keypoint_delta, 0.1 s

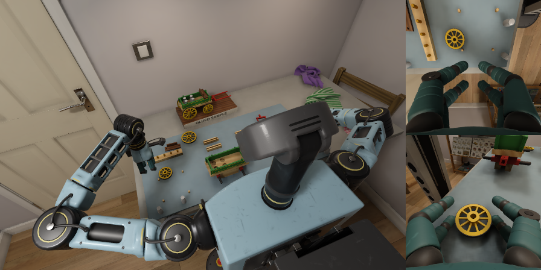R 313 789 594, -68 38 -63, -68 0 73, 58, tips 19 -38 131, 19 37 131, -19 39 131, -19 -40 131. L -264 644 440, 0 100 0, 31 0 -95, 15, tips 19 15 131, 19 -16 131, -19 -16 131, -19 16 131. Base. Camera 1629, -6 74 67, 100 8 0

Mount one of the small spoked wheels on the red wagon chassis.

R500485500504499497498499503t500500500i500500500m500496500r500504500 L500500500t500501500m500500500r500500500 B500500500
